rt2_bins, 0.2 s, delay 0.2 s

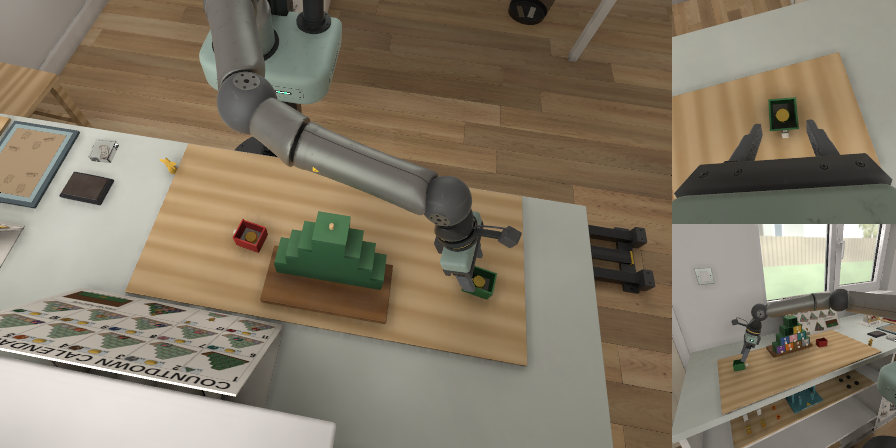R 524 587 73, 8 46 -88, 99 -17 0, 63. Base. Camera 855 366 819, -45 -7 -89, -18 98 2

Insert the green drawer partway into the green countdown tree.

0 128 128 115 128 128 128 108 128 128 128
